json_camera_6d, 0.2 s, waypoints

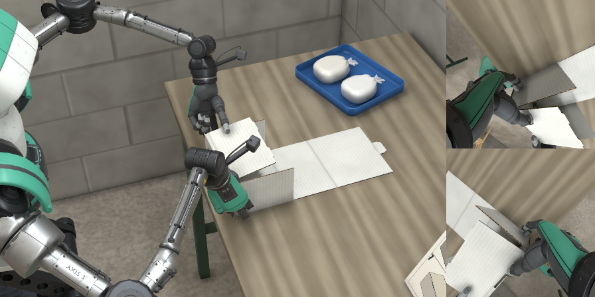R 26 85 1676, -1 -12 99, 48 87 11, 89, tips 14 -6 125, 24 98 125, 6 99 126, -10 40 66, -21 39 60. L -5 -27 1794, 31 89 -33, 28 -42 -86, 73, tips 14 0 125, 24 -91 126, 7 -86 126, -9 -40 64, -21 -40 57. Base. Camera 1253, -5 -75 -66
{"right": {"position": [0.026, 0.085, 1.676], "rotation": [0.875, -0.482, -0.048, 0.484, 0.868, 0.111], "gripper": 0.089, "thumb": [0.014, -0.006, 0.125], "index": [0.024, 0.098, 0.125], "middle": [0.006, 0.099, 0.126], "ring": [-0.010, 0.040, 0.066], "little": [-0.021, 0.039, 0.060]}, "left": {"position": [-0.005, -0.027, 1.794], "rotation": [0.908, -0.177, 0.379, 0.278, -0.419, -0.864], "gripper": 0.073, "thumb": [0.014, 0.000, 0.125], "index": [0.024, -0.091, 0.126], "middle": [0.007, -0.086, 0.126], "ring": [-0.009, -0.040, 0.064], "little": [-0.021, -0.040, 0.057]}, "base": [0.000, 0.000, 0.000]}

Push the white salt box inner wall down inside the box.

{"right": {"position": [0.027, 0.090, 1.679], "rotation": [0.874, -0.485, -0.042, 0.487, 0.868, 0.096], "gripper": 0.074, "thumb": [0.009, 0.010, 0.126], "index": [0.024, 0.099, 0.125], "middle": [0.006, 0.098, 0.126], "ring": [-0.010, 0.040, 0.066], "little": [-0.022, 0.039, 0.059]}, "left": {"position": [-0.002, -0.021, 1.799], "rotation": [0.908, -0.176, 0.381, 0.280, -0.420, -0.863], "gripper": 0.072, "thumb": [0.015, -0.001, 0.126], "index": [0.024, -0.090, 0.126], "middle": [0.007, -0.085, 0.125], "ring": [-0.009, -0.040, 0.064], "little": [-0.021, -0.040, 0.057]}, "base": [0.000, 0.000, 0.000]}
